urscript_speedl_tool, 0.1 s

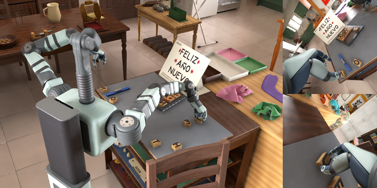R 337 1071 1362, 0 100 0, 69 0 -73, 24, tips 13 13 104, 12 63 105, 6 36 56, -8 34 49. L -238 831 1559, 0 100 -1, -79 0 -61, 28, tips 13 -11 104, 13 -67 105, 5 -36 62, -8 -34 55. Base. Camera 1108, 0 55 83, 100 0 0

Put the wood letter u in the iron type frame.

speedl(in_tool([0.003, -0.001, 0.001, 0.00, 0.00, 0.00]), a=5) # right
rq_move(227) # right
set_thumb([0.000, 0.000, 0.000]) # right
set_index([0.000, 0.000, 0.000]) # right
set_middle([0.000, 0.000, 0.000]) # right
set_ring([0.000, 0.000, 0.000]) # right
speedl(in_tool([0.000, 0.000, 0.000, 0.00, 0.00, 0.00]), a=5) # left
rq_move(168) # left
set_thumb([0.000, 0.000, 0.000]) # left
set_index([0.000, 0.000, 0.000]) # left
set_middle([0.000, 0.000, 0.000]) # left
set_ring([0.000, 0.000, 0.000]) # left
set_base([0.000, 0.000, 0.00])
